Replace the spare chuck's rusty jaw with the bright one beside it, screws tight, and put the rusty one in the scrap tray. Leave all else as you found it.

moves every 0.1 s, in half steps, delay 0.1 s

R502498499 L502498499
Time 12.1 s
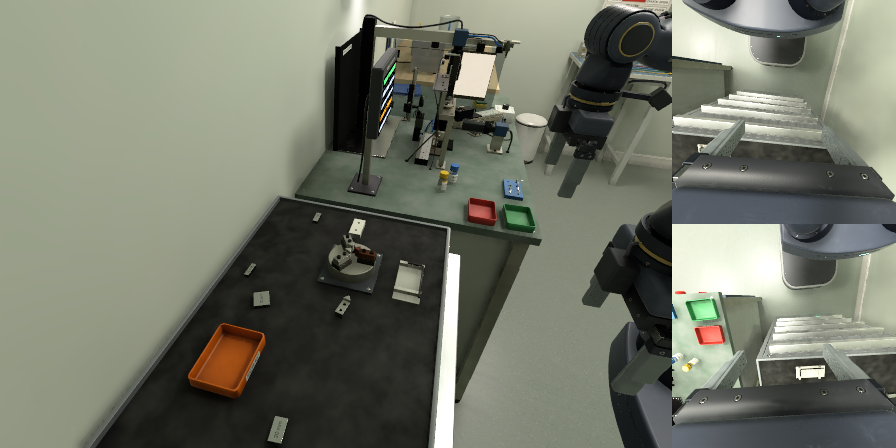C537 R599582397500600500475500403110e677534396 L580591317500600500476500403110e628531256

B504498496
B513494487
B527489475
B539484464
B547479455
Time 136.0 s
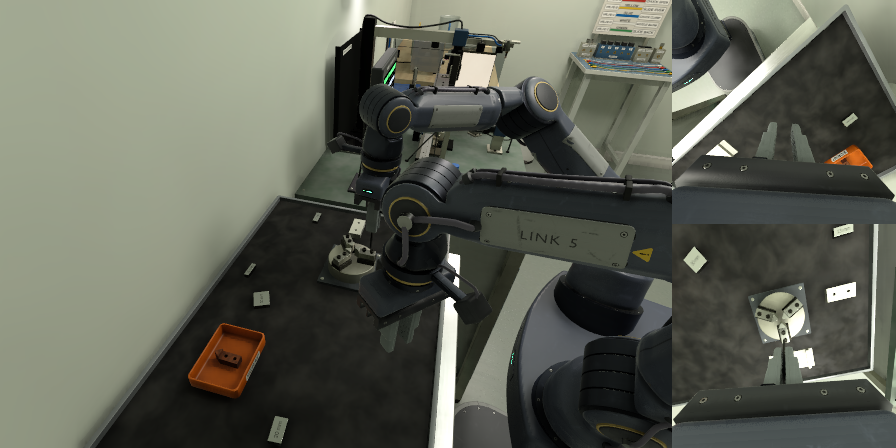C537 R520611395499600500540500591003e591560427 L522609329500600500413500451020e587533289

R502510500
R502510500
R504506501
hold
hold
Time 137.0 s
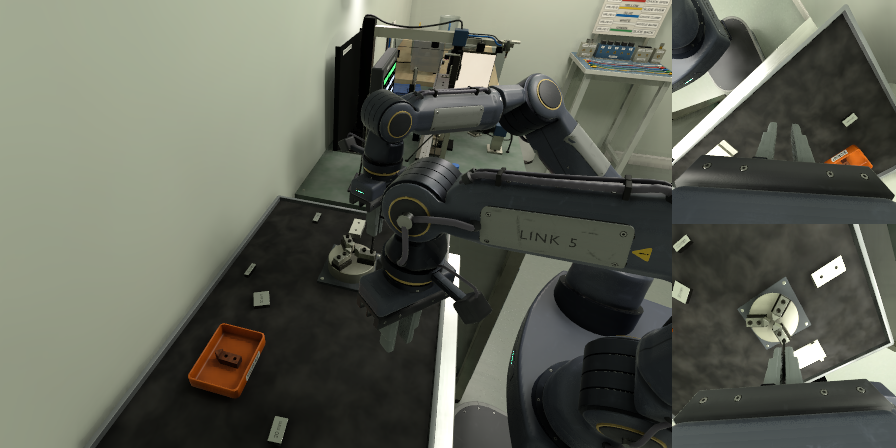C537 R520613395500600499579501561003e592559426 L522609329500600500413500451020e587533289

R504502499500608498500
R504502499500608500500
R504502499500608500500
R504502499500606500500
R504502499500608498500e501494488
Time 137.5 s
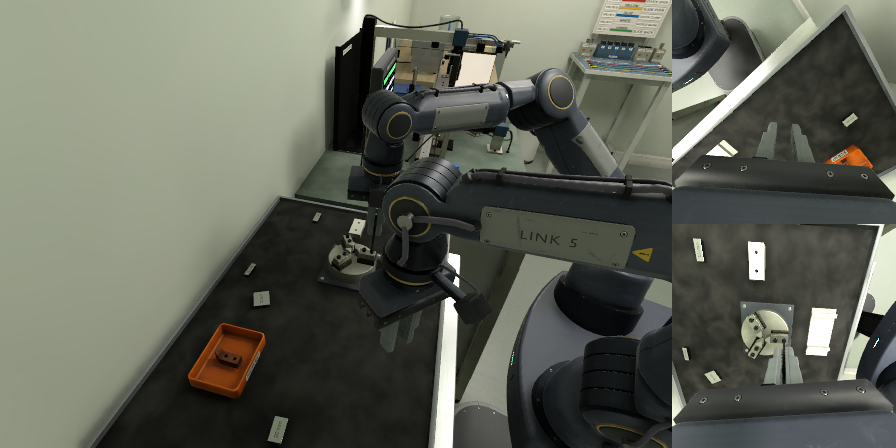C537 R520613395499600500591501459003e594555422 L522609329500600500413500451020e587533289

R504502499499608498500
R504502499498606500500
R504502499500608500500
R504502499500608498500
R504502499500606498500
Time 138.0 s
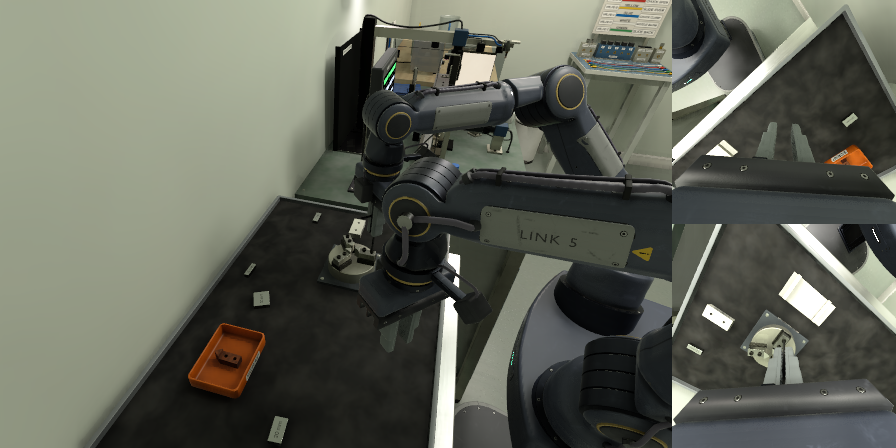C537 R520613395500600500526500403003e595552418 L522609329500600500413500451020e587533289

R504502499500606500500
R504502499500608500500
R504502499498606500500
R502502499498606500500
R502502499500608500500
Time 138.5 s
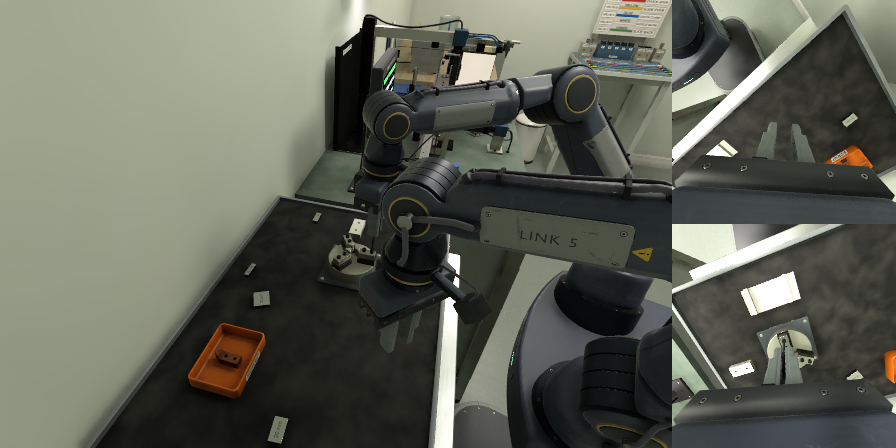C537 R520613395500600500434499425003e597550413 L522609329500600500413500451020e587533289

R502502499500606498500
R502502499500608500500
R504502499500606500500
R504502499500608500500e502498484
R502502499500608500500
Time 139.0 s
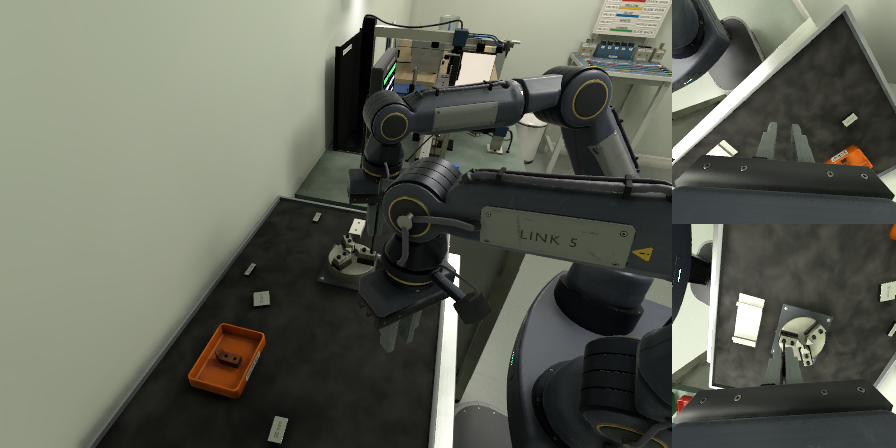C537 R520613395500600500401500512003e598548407 L522609329500600500413500451020e587533289

R502502500500608500500
R502502500500600500500
R502502499500562500500
R502502499500526500500
hold
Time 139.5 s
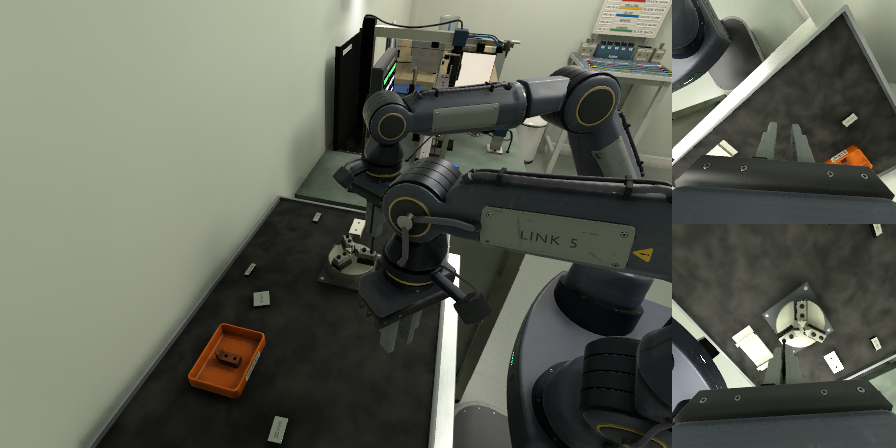C537 R520613395500600500431500572003e598548403 L522609329500600500413500451020e587533289

hold
R504496499
R504490501500490500500
R504488499500452500500
R504490499500414500500
R504496501500394500500
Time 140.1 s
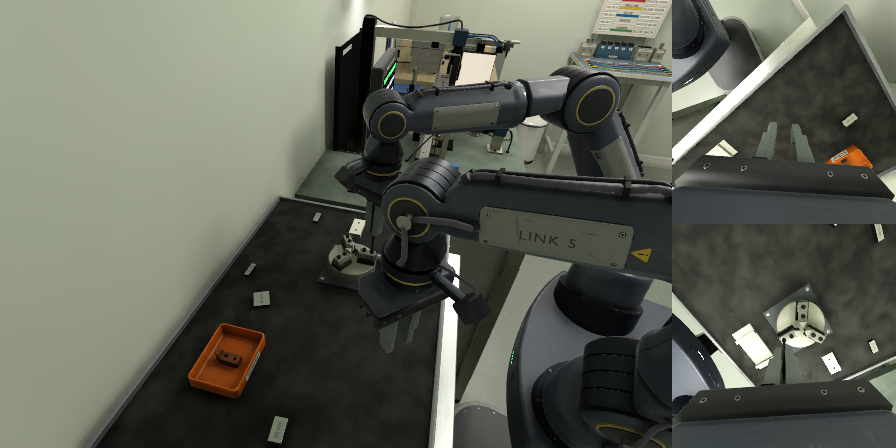C537 R520612394500600500416500554003e598548404 L522609329500600500413500451020e587533289

R504498501498390500500
R504500501498390500500
R502500500500388500500
R502498500500390500500
R504498501500390500500
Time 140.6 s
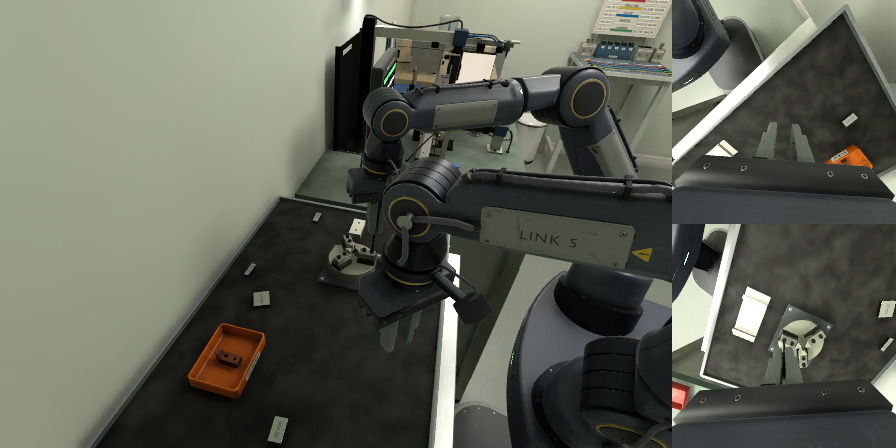C537 R520612394500600500414500449003e597549410 L522609329500600500413500451020e587533289

R504498501500390502500
R504500501500388502500
R504498501500386500500e493512527
R503498503500390500500
R503498503500390500500
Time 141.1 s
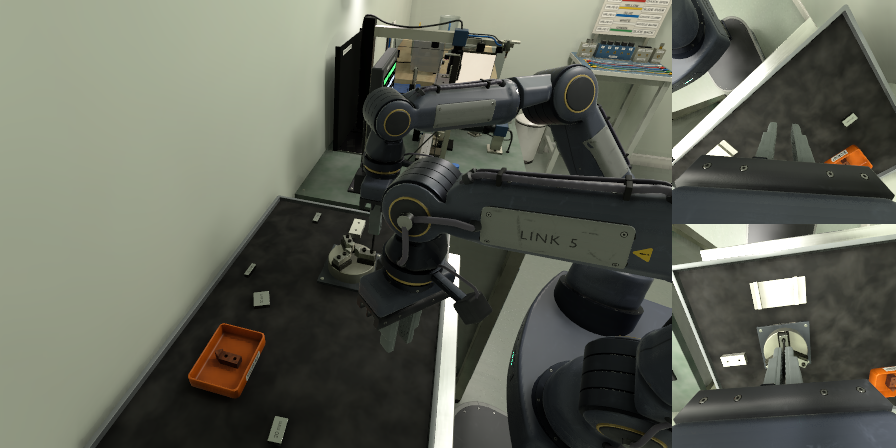C537 R520612395500600500498500400003e596551416 L522609329500600500413500451020e587533289

R504500501500388500500
R502500500500388500500
R502498500500388500500
R502498500500390502500
R502498500500388502500
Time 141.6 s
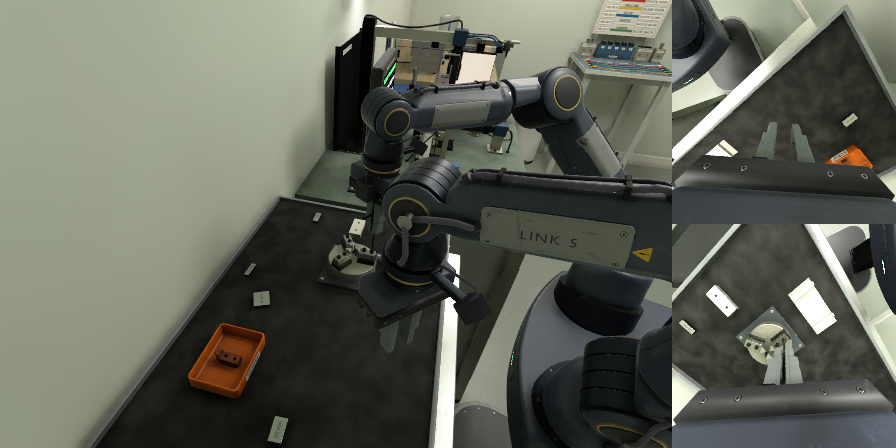C537 R520612395501600500579499438003e594554421 L522609329500600500413500451020e587533289

R504500501502388500500
R502498500502388500500
R502498500500388500500
R502498500500388500500e491518520
R504500501500388500500
